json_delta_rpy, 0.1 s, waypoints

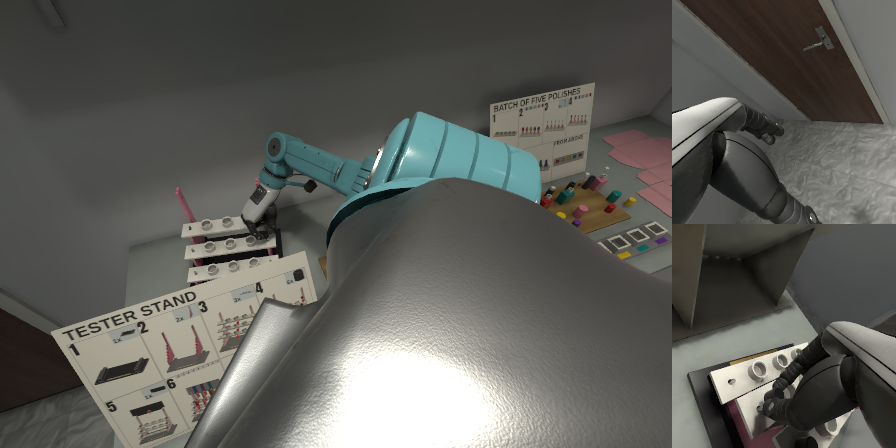R 380 -484 132, 0 0 -100, 51 86 0, 3, tips 15 33 124, 16 58 125, 7 45 63. L 444 235 552, 0 0 -100, -100 0 0, 96, tips 15 12 123, 21 -106 124, 4 -106 125. Base. Head -71 50. Camera 48 -73 749, 21 -61 -76, -95 -32 0

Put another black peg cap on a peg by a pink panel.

{"right": {"position": {"x": 1.9, "y": -2.3, "z": -1.4}, "rotation": {"roll": -0.3, "pitch": -0.3, "yaw": 0.0}, "grip": 0.00, "thumb": {"thumb_x": 1.2, "thumb_y": 10.1, "thumb_z": -3.0}, "index": {"index_x": 1.6, "index_y": -9.9, "index_z": -3.4}, "middle": {"middle_x": 0.0, "middle_y": 0.0, "middle_z": -0.1}}, "left": {"position": {"x": -0.8, "y": 0.0, "z": 0.0}, "rotation": {"roll": 0.0, "pitch": 0.0, "yaw": -0.1}}, "base": {"forward": -0.1, "left": 0.1, "turn_left": 0.0}}
